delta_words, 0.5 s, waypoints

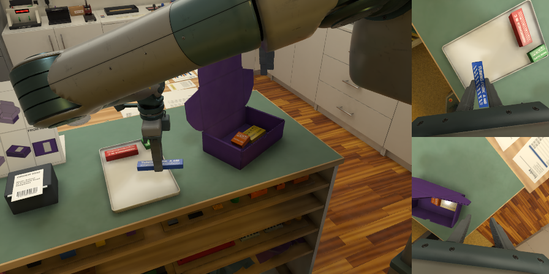R 220 462 1164, 8 99 -7, 52 2 85, 56. L -159 583 750, -1 100 1, -6 -1 100, 27. Base. Camera 662, -2 55 84, 100 3 0

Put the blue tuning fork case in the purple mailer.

R right 0 L right 110 up 31 near 20 cw 18 close 7 B500500500
